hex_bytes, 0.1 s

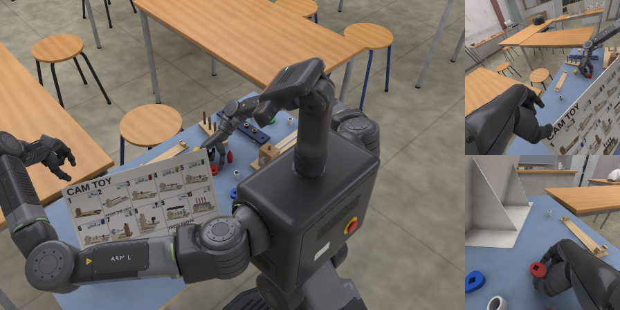R -74 1123 1031, 9 82 -57, -99 0 -15, 16, tips 15 25 124, 15 68 125, 7 44 71, -10 40 63, -21 39 57. L -441 828 754, 34 94 1, 4 0 -100, 23, tips 15 -21 124, 15 -73 125, 6 -43 74, -10 -40 66, -22 -39 60. Base. Camera 1878, 0 72 70, 100 0 0

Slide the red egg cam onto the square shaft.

800800800800800800FC3800800800800800800800800800800800800800800800800800800800800800C2C800800800800800800800800800800800800800800800800800800
